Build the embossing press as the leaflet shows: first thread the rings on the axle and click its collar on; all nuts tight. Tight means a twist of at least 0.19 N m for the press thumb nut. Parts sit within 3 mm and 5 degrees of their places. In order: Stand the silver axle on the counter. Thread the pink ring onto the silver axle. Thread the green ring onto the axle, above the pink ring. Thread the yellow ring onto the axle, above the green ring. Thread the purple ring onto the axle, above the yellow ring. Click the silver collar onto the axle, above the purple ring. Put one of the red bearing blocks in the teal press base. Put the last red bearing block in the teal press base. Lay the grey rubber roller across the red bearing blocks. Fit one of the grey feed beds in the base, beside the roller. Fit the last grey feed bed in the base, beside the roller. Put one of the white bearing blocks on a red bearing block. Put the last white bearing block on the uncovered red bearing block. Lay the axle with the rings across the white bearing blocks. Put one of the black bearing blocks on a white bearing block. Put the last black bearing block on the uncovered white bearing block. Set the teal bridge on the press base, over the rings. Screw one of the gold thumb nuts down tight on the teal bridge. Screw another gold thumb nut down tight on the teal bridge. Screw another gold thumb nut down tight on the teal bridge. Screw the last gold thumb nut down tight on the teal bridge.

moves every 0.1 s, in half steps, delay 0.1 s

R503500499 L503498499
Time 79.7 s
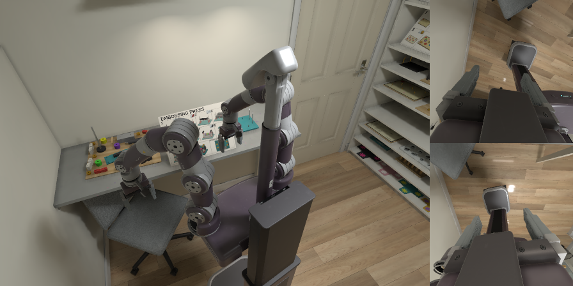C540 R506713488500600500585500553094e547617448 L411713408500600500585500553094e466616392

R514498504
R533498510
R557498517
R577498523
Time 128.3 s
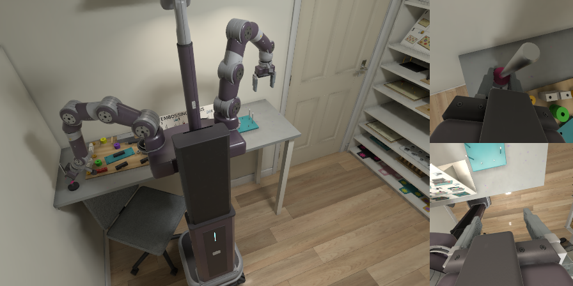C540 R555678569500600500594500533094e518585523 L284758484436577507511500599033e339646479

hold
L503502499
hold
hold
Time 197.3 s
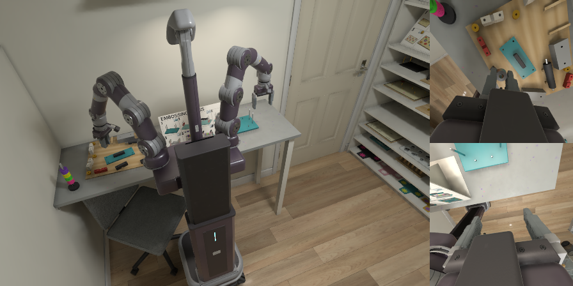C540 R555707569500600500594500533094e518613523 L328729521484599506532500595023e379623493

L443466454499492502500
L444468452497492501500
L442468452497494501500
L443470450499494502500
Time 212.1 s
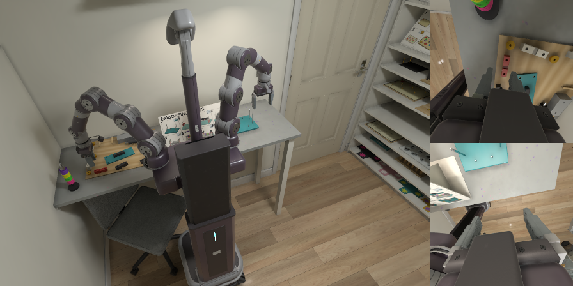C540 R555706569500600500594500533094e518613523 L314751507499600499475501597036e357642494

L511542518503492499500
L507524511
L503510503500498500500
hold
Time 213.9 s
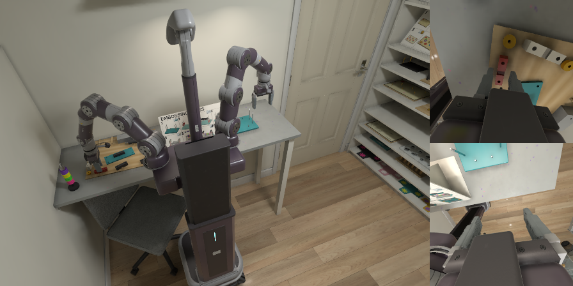C540 R555706569500600500594500533094e518613523 L316765510500600500471500596036e352650497

L501508498
L501508498
L501510498
L503508499500502500500
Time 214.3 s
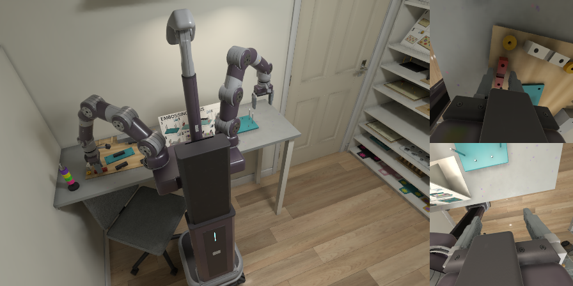C540 R555706569500600500594500533094e518613523 L315767510500600500471500596036e351652497

L503504499
hold
hold
hold
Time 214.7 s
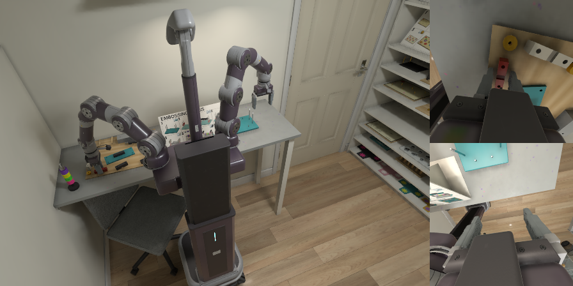C540 R555706569500600500594500533094e518613523 L316768510500600500472500596036e351652497

L501498498502500501464
hold
hold
hold
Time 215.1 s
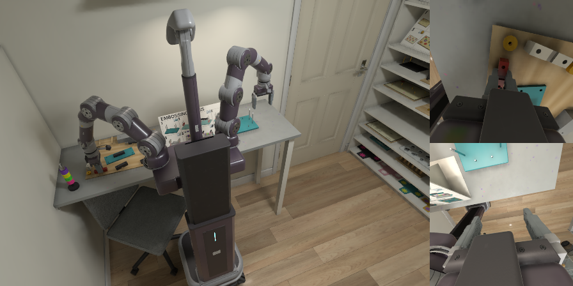C540 R555706569500600500594500533094e518613523 L316768510500600501472499596017e351652497

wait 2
L500492500
L500486500
L503478499
L503472499
L501466498
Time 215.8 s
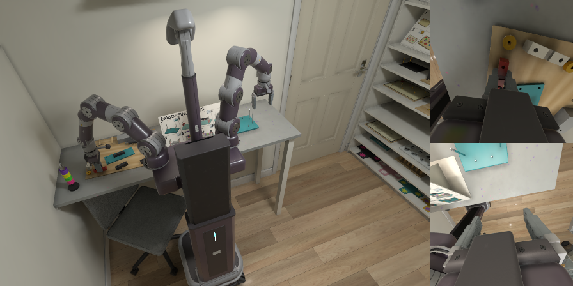C540 R555706569500600500594500533094e518613523 L316765510499600501472499596017e353649496

L503460499
L511464499498508499500
L519468500498516499500
L527460500501524498500
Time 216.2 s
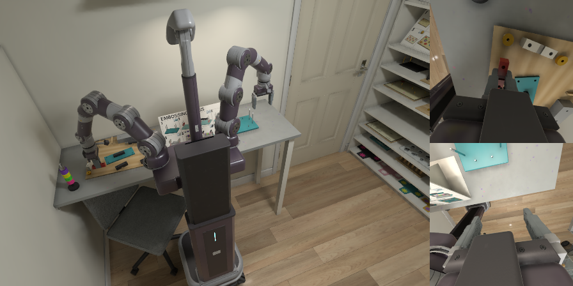C540 R555706569500600500594500533094e518613523 L317757510499600500476500597017e357643495

L534452500501530498500
L538450500498532499500
L540452500498534499500
L540456500499534497500
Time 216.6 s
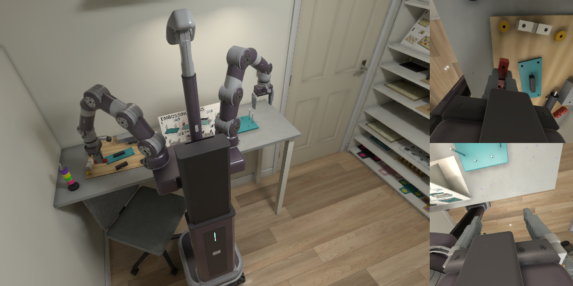C540 R555706569500600500594500533094e518613523 L324747511499600500498500600017e365634494

L538462500501532498500
L536470499501534498500
L534476498501534498500
L534478498500532500500
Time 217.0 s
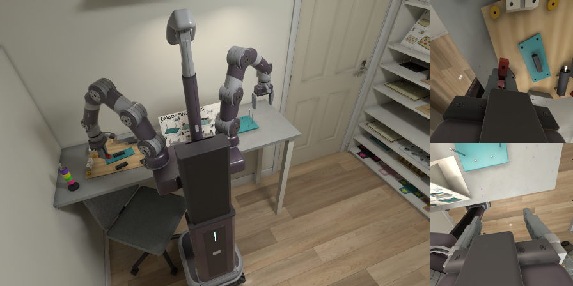C540 R555707569500600500594500533094e518613523 L332740511500600500524500597017e373628492

L536478499498532499500
L538478500498534499500
L539478498501534498500
L537478497501532498500
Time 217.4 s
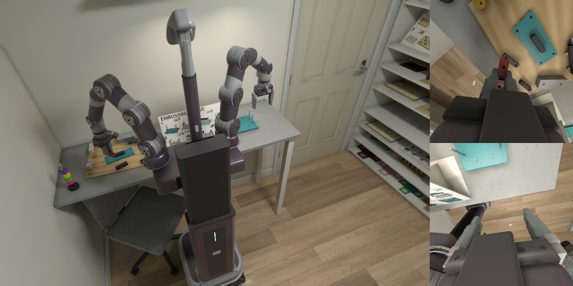C540 R555707569500600500594500533094e518613523 L340735511500600500548501588017e380623491

L536478499500532500500
L536478499500532500500
L538480500501532498500
L538480500501532498500
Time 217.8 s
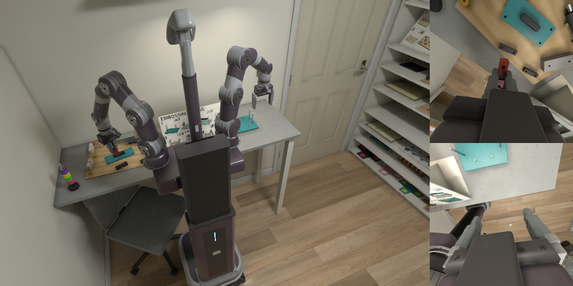C540 R555707569500600500594500533094e518613523 L348730511500600500568500573017e388619489

L536480499501534498500
L536478499500534500500
L536478499500532500500
L537480497499532497500
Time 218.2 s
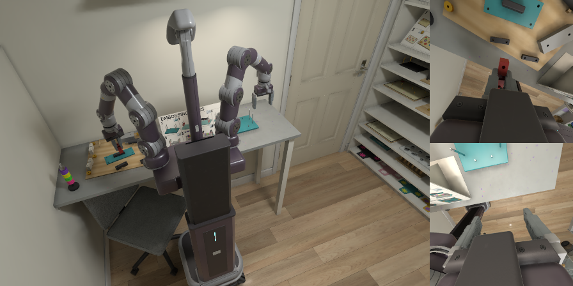C540 R555707569500600500594500533094e518613523 L356726511499600500584501554017e396616485

L535480497499530497500
L525486500501524498500
L517492499501516498500
hold
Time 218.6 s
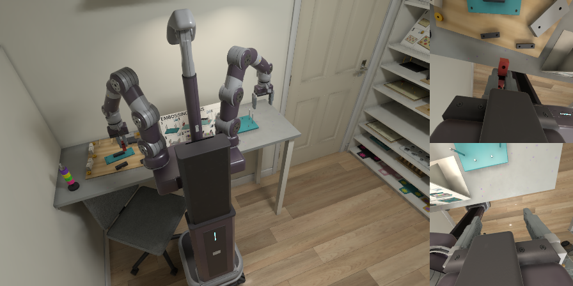C540 R555707569500600500594500533094e518613523 L363722511500600500594500535017e401614483

L500498500
hold
hold
hold
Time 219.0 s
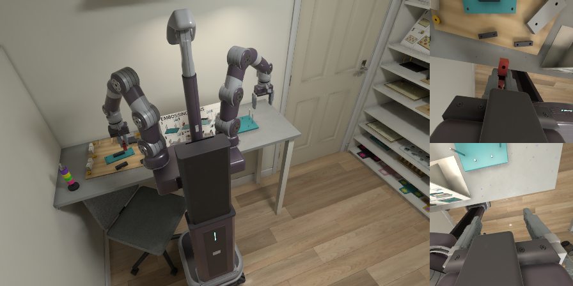C540 R555707569500600500594500533094e518613523 L364722511501600500594499534017e402614483

hold
hold
L499500497
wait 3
B500499500
B499494500
B499488500
B499482500
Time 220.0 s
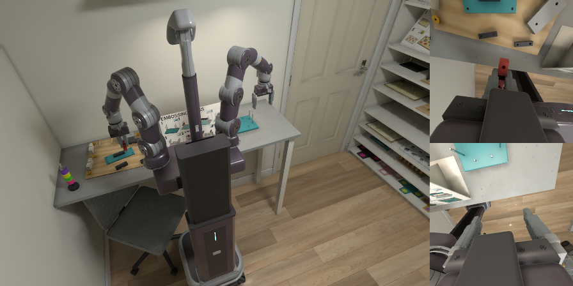C540 R556706569500600500594500533094e520613524 L364723511501600500594499534017e404614483

L506496502499500502500 B498476500
B497470500
B496465500
B496460500
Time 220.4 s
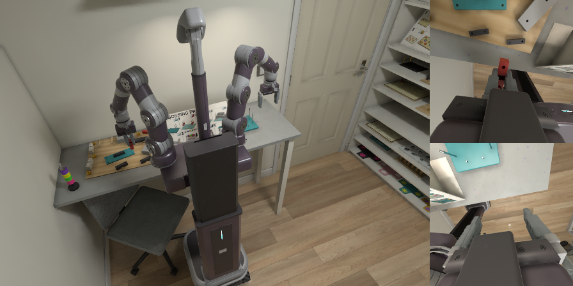C540 R568706572500600500594500533094e533613527 L376722514500600500594500534017e416614486

B496455500
B495450500
B495445500
B495441500
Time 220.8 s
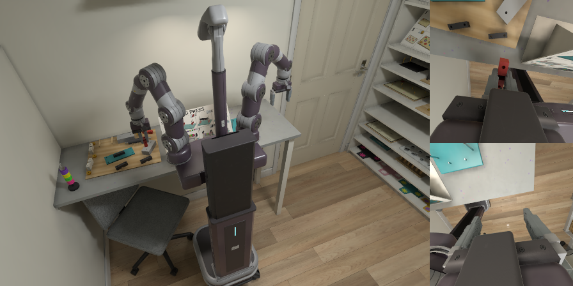C540 R588706577500600500594500533094e554613532 L396722519500600500594500534017e438614492

B494438500
B493436500
B493434499
B494431499
